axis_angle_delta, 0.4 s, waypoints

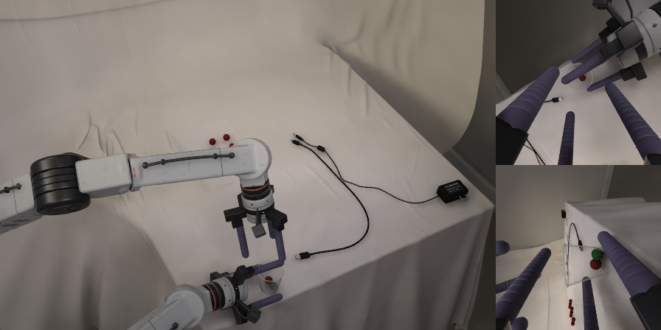R 768 432 44, 63 74 -24, 50 -62 -60, 86. L 747 444 128, 25 -15 -96, -86 -49 -15, 85. Camera 939 -553 1390, -17 69 -70, 96 28 4

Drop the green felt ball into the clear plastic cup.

right position: -4.5 -5.2 2.4; rotation: 0.78 0.24 0.57 0.1
left position: 1.4 -0.9 -5.2
